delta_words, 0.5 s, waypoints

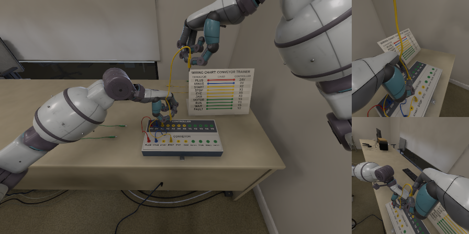R 41 161 386, -29 94 -19, -64 -4 77, 0, tips 24 43 133, 27 68 135, 9 55 79. L -23 406 400, 34 92 -20, -62 6 -78, 0, tips 23 -44 133, 27 -69 135, 9 -55 79. Base. Head 0 45. Camera 629, 0 71 71, 100 0 0

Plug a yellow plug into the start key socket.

R right 40 down 120 tipaway 0t503518491i504482489m500500500 L left 25 down 100 away 15 cw 1 open 1t504482491i504517490m500500499 B501500500 E503501
